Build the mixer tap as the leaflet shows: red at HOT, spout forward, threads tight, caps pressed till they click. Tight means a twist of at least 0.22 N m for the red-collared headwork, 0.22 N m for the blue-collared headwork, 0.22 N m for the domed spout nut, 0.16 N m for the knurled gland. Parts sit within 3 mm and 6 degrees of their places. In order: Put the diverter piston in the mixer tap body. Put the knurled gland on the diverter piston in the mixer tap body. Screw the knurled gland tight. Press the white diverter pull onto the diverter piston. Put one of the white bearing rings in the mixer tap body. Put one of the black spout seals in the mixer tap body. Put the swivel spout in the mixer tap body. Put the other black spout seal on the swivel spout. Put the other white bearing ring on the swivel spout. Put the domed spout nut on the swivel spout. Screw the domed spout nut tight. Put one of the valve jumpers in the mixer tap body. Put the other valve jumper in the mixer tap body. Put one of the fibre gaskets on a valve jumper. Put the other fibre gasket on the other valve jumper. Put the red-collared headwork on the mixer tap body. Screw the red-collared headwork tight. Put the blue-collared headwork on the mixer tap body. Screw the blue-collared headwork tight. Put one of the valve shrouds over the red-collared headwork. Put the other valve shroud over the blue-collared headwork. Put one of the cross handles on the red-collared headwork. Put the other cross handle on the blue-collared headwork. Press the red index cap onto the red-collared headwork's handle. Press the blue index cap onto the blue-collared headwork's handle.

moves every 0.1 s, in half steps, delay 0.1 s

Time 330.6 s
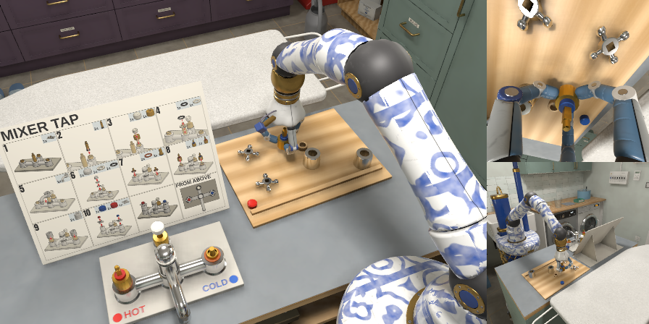C547 R526701458500600500472500596027t500477632i519510632m483510632e551600391

R500494500
hold
hold
R493486488500482500500
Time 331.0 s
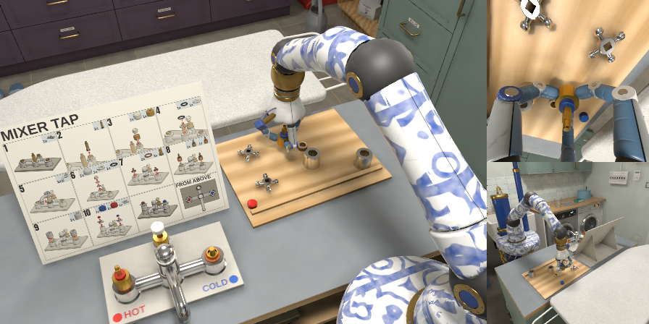C547 R526700458500600500472500596027t500477632i519510632m483510632e551600390

R486472471500462500500
R474468444500436500500
R464470427499414498500
R458474415499400498500
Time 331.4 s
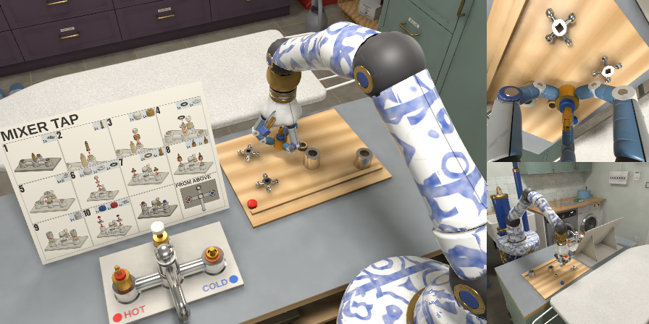C547 R522695450500600500441500581027t500477632i519510632m483510632e553595387

R456478413499396498500
R456482413498394501500
R455484411498394501500
R457484410499394498500
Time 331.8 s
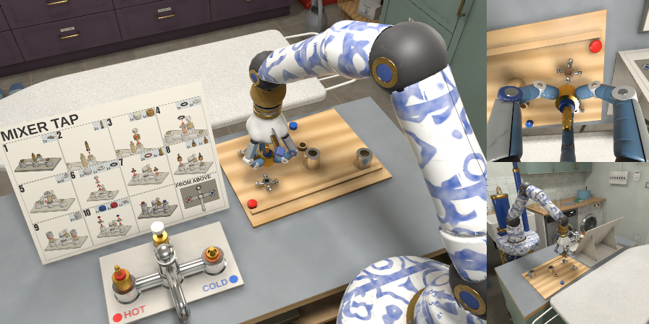C547 R513691432500600501402500518027t500477632i519509632m483510632e555587379

R456486413499396498500
R456488413497396500500
R456488413497396500500
R457488410500394500500i481492488m516489488
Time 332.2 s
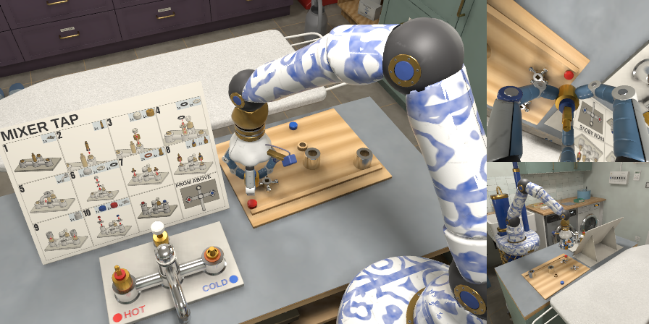C547 R503689414501600500417501445027t500477632i519509632m483510632e557582373

R455488411500394500500e495490476
R456492413500394500500
R456494413497396500500
R458496412497396500500
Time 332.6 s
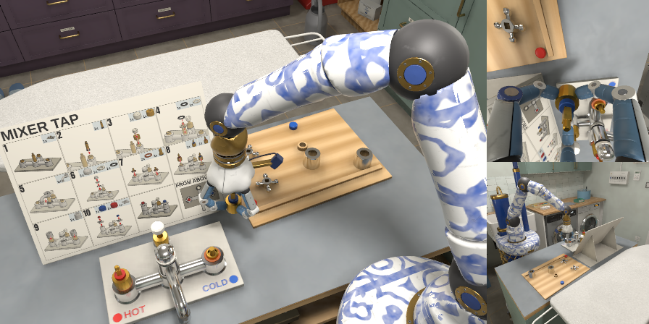C547 R494687396501600501479501402027t500477632i519510632m483510632e556580369

R458498415498398501500
R463508425500410500500
R470518442500430500500
R482526466498460501500
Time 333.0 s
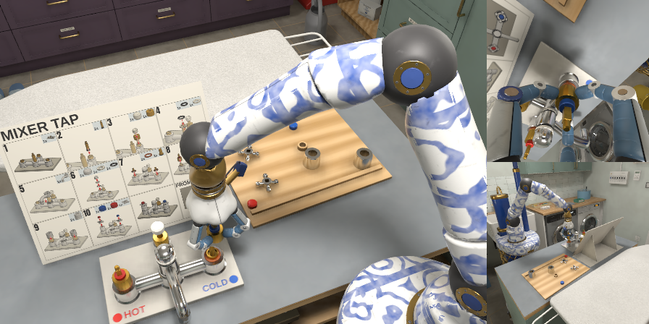C547 R485688379501600501546500411027t500477632i519510632m483510632e553581368

R495530486498484501500
R502520499
hold
hold
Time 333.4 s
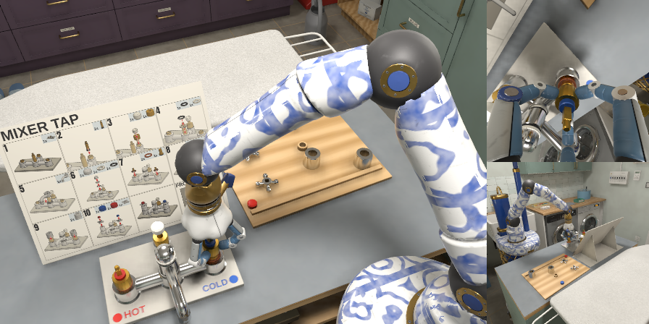C547 R484693376501600501557500418027t500477632i519510632m483510632e550584370

R500498500
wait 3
R500502500500498500500
R501506502
R501508502500498500500
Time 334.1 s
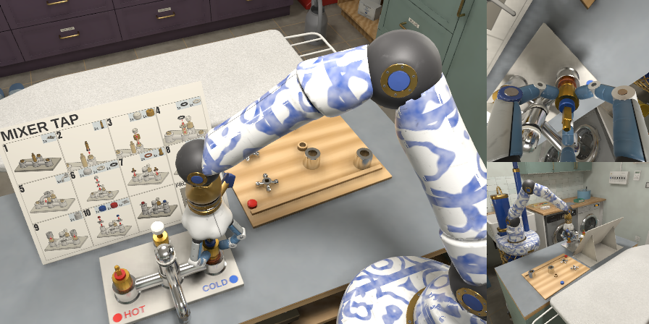C547 R484693376501600500557500418027t500477632i519510632m483510632e550584370

R501506502500496500500
R499504498500492500500t500512492m516488487
R500504497500490500500
R500502497500504500500
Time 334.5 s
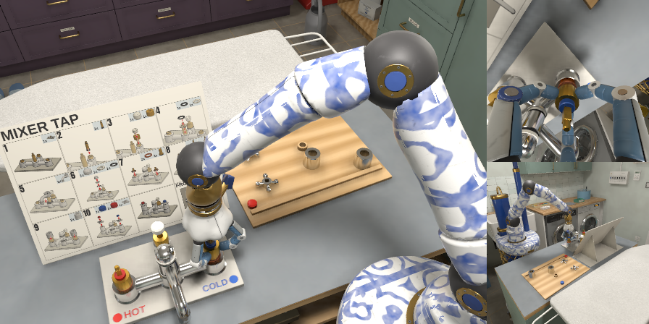C547 R484695376501600500560500420027t500477632i519510632m483510632e549585370

R499502498500520500500
R500500500500506500500
R503500500500484500500
R501500502500494500500
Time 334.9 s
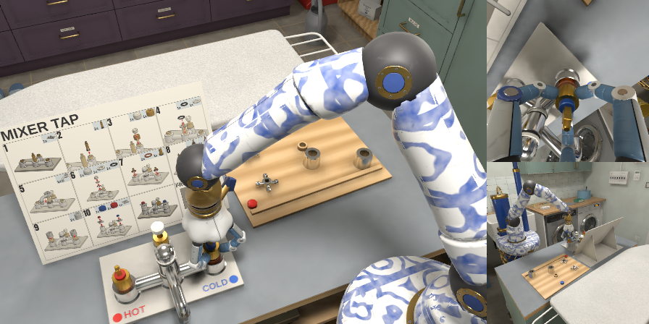C547 R484695376501600500556500417027t500477632i519510632m482510632e549585370

R500500503500516500500
R498498501500504500500
R497498500501484502500
R497500500500496500500
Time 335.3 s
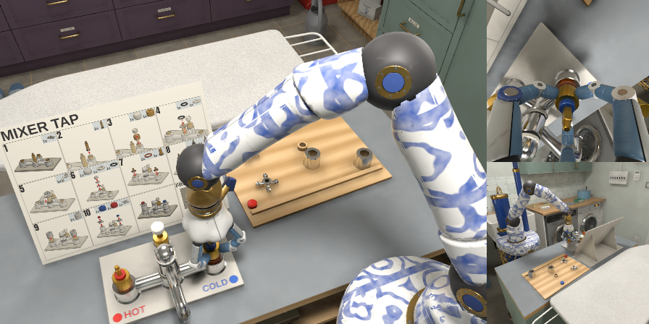C547 R484695376501600500556500417027t500477632i519510632m482510632e549585370

R499500498500516500500
R499500498500512500500
R500500500501496502500
R500500500500492500500
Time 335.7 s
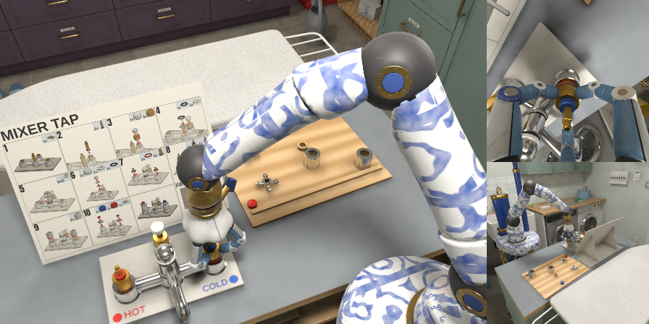C547 R484696376501600501555500416027t500477632i519510632m483510632e549585370

hold
hold
R498500501500514500500
R498500501500532500500
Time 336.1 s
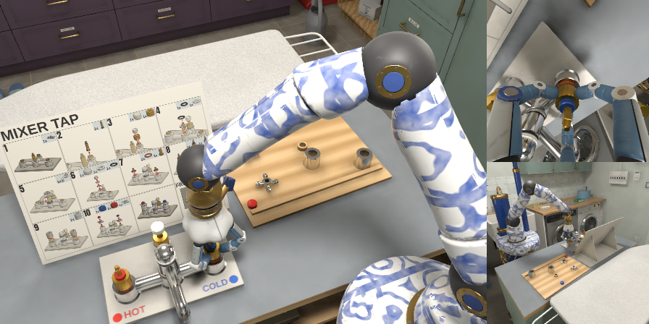C547 R484696376501600501558500418027t500477632i519510632m482509632e549585371

R498500501500554500500
R498500501500572500500
R498500501500590500500
R498500501500604500500
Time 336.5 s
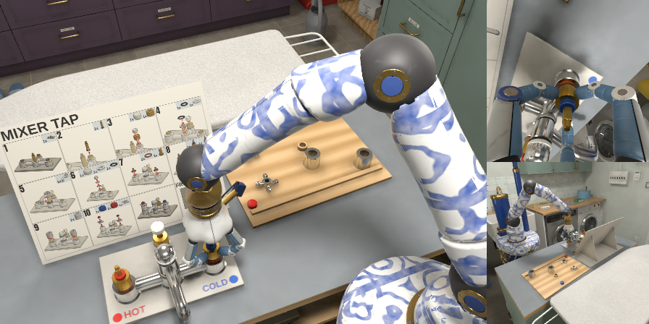C547 R484696376501600500526500403027t500477632i519510632m482510632e548584368

R498500501500610500500
R498500501500612500500
R498500501500612500500
R498500501500610500500e485496466
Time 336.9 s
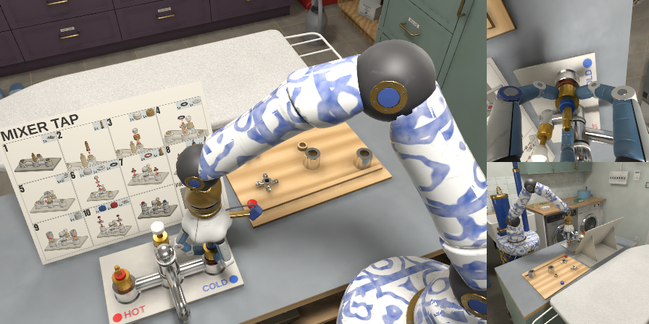C547 R484696376501600500451500413027t500477632i519510632m482510632e546583363

R500500503500612500500
R500500503502610499500
R501500502500610500500i481492487m516489488
R501500502500612500500
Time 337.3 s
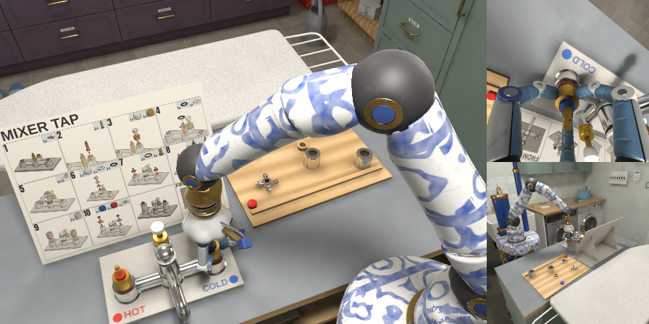C547 R483696377500600500403500475027t500477632i519510632m483509632e543582356

R501500502500610500500
R501500502500610500500
R503500500500612500500
R502500499500610500500
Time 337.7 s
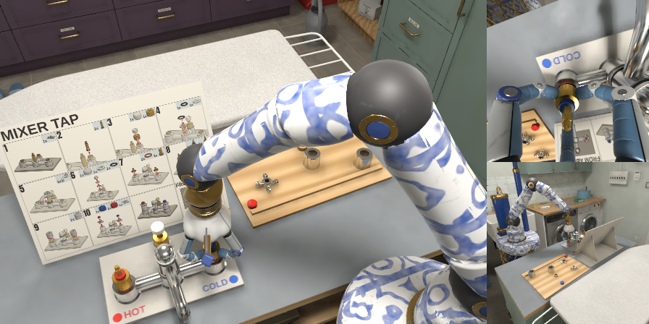C547 R484696377500600500415500553027t500477632i519510632m482509632e541582351

R502500499500610500500
R502500499500610500500
R502500499500612500500
R502500499500612500500
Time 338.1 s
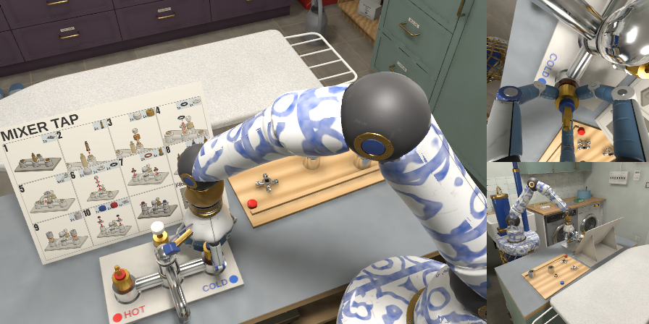C547 R484696377500600500479500598027t500477632i519510632m482510632e539582346

R502500499500612500500
R500500497500610500500
R500500497500612500500
R499500498500610500500e484510465
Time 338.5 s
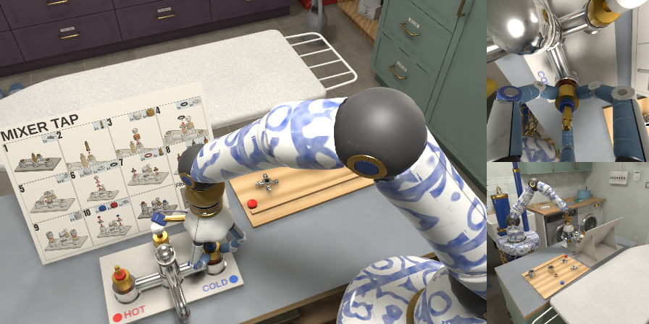C547 R484696377500600500556500583027t500477632i519510632m482510632e537583340

R499500498500610500500
R499500498500604500500
R499500498500568500500
hold
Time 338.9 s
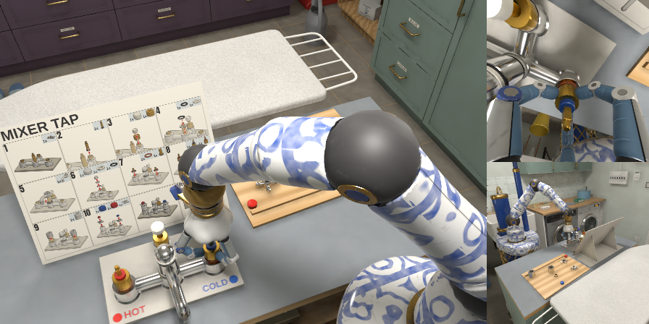C547 R484696376500600499598500519027t500477632i519510632m482510632e534585334

hold
hold
R500500500500496500500t500506497i490495494m509494495
R500500500500490500500t500500501i499500500m501500500
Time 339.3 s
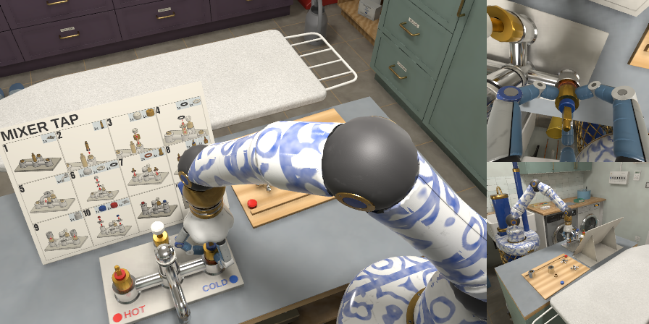C547 R484696376500600500600500507027t500477632i519510632m482510632e533586332

R500500500500486500500t500499500i501500500m499500500
R500500500500484500500t500498500i501501500m499501500
R500502500500476500500t500498499i502500499m499501499
R500500500500462500500t500497500i502501500m498501500
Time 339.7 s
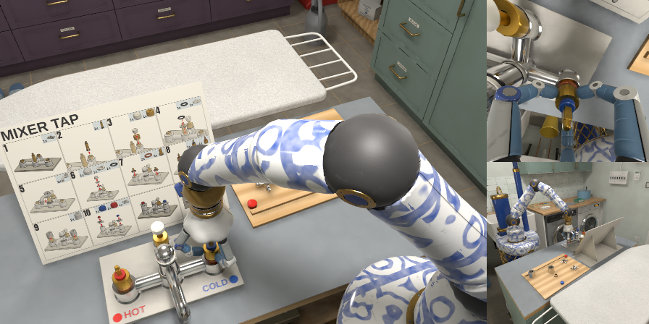C547 R484696376500600500599500517031t500475632i520511633m480510633e534585333

R498500501500432500500t500495500i505503500m494504500
R498500501500404500500t500498500i505503500m495504500
R498500501500390500500t500499500i503502500m497503500
R500498500500390500500m499501500
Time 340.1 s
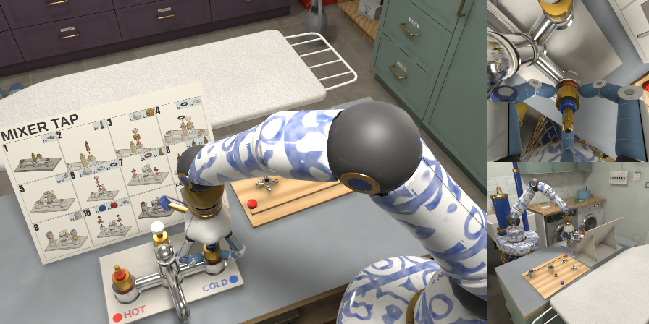C547 R484696376501600500575500566041t500471632i525514632m476514633e535584337

R500498500500388500500i499500500
R500498500500386500500
R498498501498388501500t500501501
R500500500498390501500
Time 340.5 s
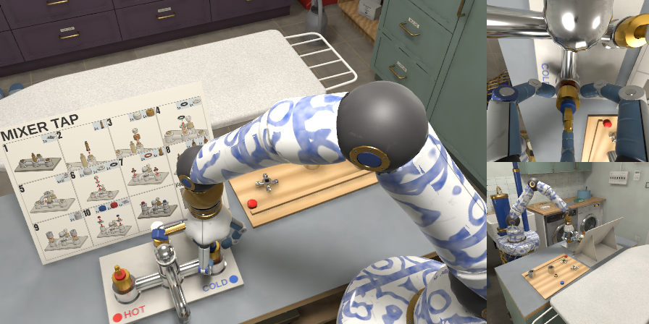C547 R484696376500600500503499600042t500471632i525514632m475514633e538583343

R500500500500388500500
R500500500500388500500e508500521
R500500500500388500500
R500500500500388500500
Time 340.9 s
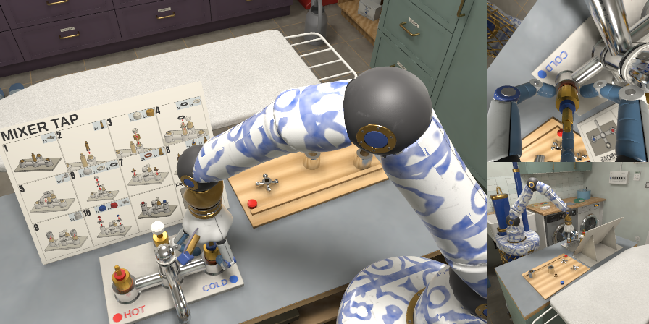C547 R484696377500600500430500572041t500472633i524515632m475514633e540582349

R499498498500388500500i503499501
R500498500500388500500
R500500500500386500500i501500500
R500500500500388500500
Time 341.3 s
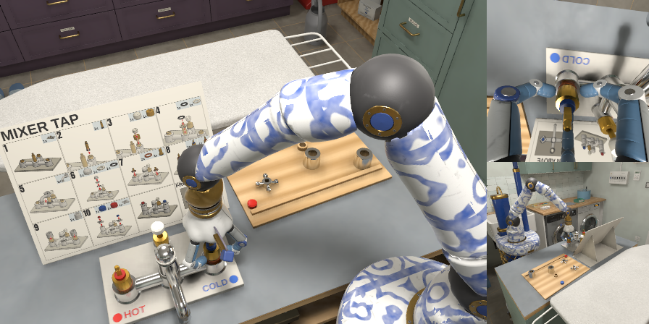C547 R484696377500600500400500498041t500472633i525514633m475514633e543582354

R500500500500388500500
R503500500500388500500
R502500499500388500500
R500498500500388500500e506504522
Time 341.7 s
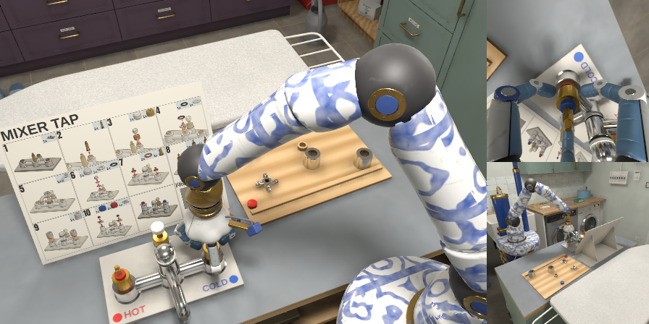C547 R484696377500600500433500426041t500472633i525514633m475514633e545583360

R500498500500388500500
R500500500500388500500
R499500498500388500500
R499500498502394499500
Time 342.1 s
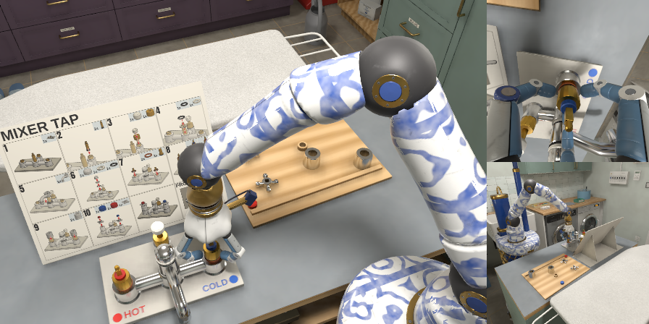C547 R484696377501600500508500400041t500472633i525514633m476514632e547584366

R500500500500434500500
R500500500500474500500
hold
hold
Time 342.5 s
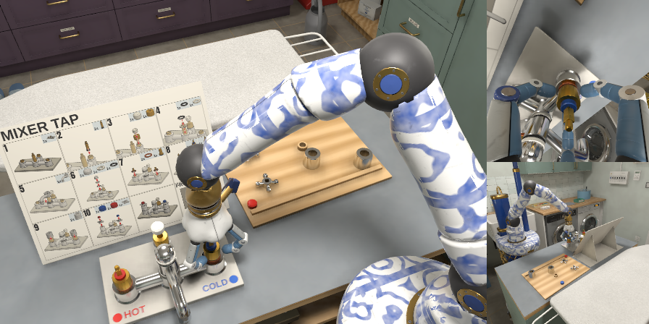C547 R484696377501600501547500412041t500472633i525514633m475514633e548585370

Rt500503500i498499500m502499500
Rt500505500i496498500m504498500
Rt500505500i496498500
Rt500504500i496498500m504498500
Rt500503500i496498500m504497500
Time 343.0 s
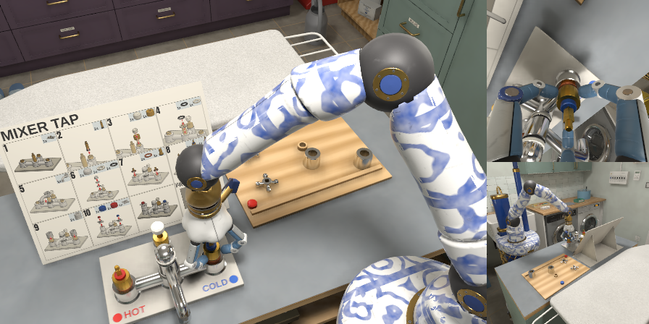C547 R484696377501600501547500412034t500476633i522513633m478513633e548585370

Rt500498500i499500500m504497500
R502498499500502500500t500500498i497498498m503498498
R500500500500516500500t500506495i490494493m509495493
R501500502500532500500t500510494i486492491m513493491
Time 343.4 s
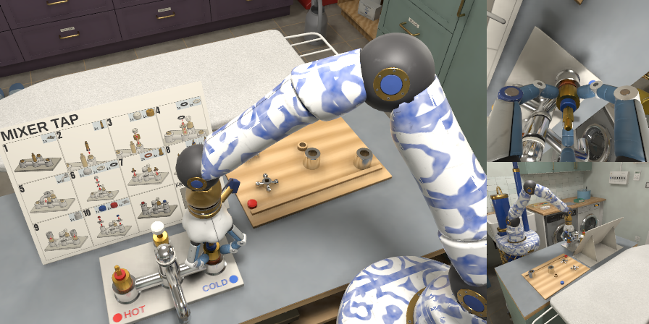C547 R484696377501600501545500411030t500477632i520511632m481511633e548585369

R501498502501552502500
R500498500501570502500t500508496
R500498500500588500500i487493492m513493492
R500498500500602500500t500510495i485492491m515492491
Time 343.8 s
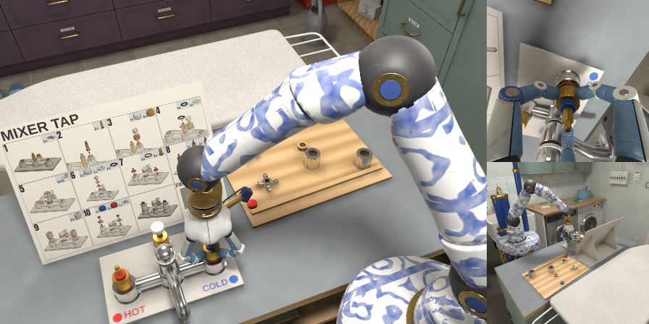C547 R484696377501600501505501400028t500478632i519511631m481511632e547584367

R500498500500606500500t500511494i484491489m516491489
R500498500498608501500t500512493i483491488m517490488
R500498500498608501500
R500498500500608500500
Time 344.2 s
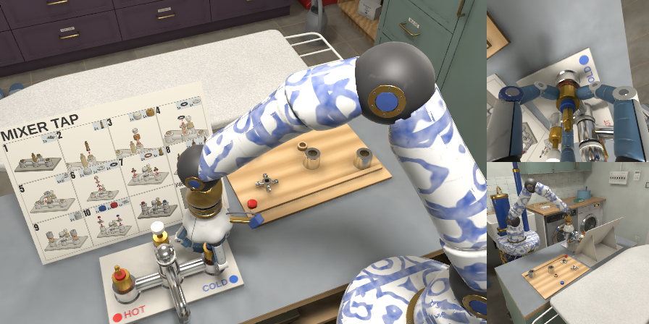C547 R484696377500600500434500425028t500478632i519511632m481510632e545583361

R500498500500608500500
R500498500500608500500
R500498500500608500500
R500498500500608500500
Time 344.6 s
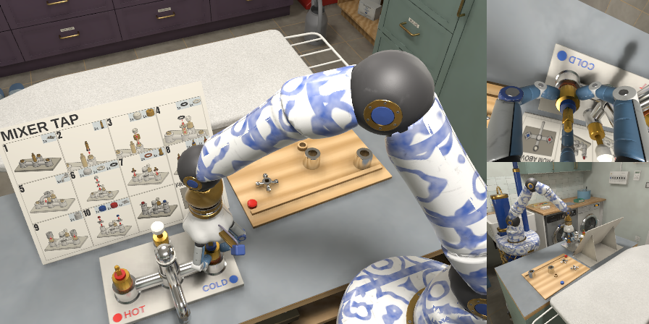C547 R484696377501600500400501494028t500478632i519511632m481510632e543582356

R500498500500606500500e489500468
R500498500500608500500
R500498500500608500500
R500498500500608500500
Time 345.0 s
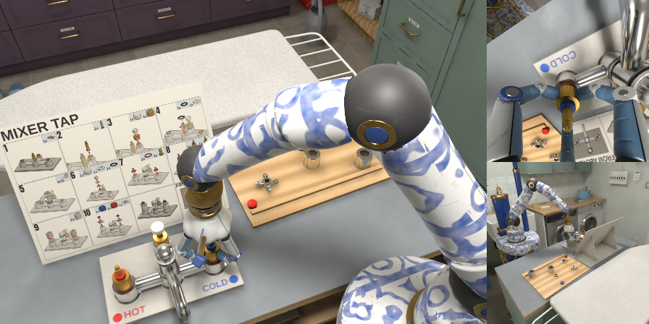C547 R484696376501600500425501567027t500478632i518511631m481510632e541582350

R500498500500606500500
R500498500500606500500
R500498500500608500500
R500498500502608499500
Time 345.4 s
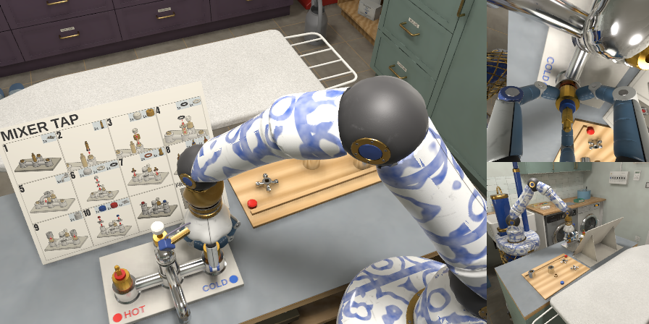C547 R484696376500600499494501600027t500478632i518511631m481510632e539583345

R500498500502608499500
R500498500501608502500
R500498500501610502500
R500498500500608500500
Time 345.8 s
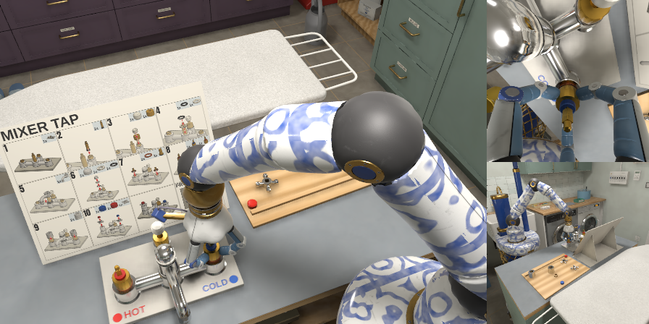C547 R484696376500600500566500575027t500478632i518511631m481510632e536584340

R499500498500608497500i484490489m518492488
R500498500502600499500e484512465
R500498500500564500500
R500498500500524500500
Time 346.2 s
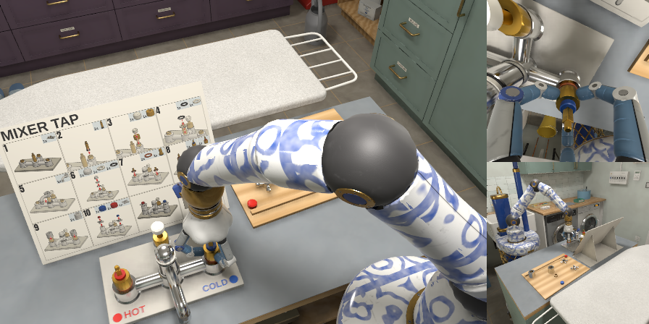C547 R484696376500600500599500512027t500478632i519511632m481510632e534586334

hold
Rt500510494i485491490m517492489
Rt500507496i490494494m511495493
R500498500500496500500t500502499i496498498m504498498
R500498500500492500500t500499500i500500501m500500501
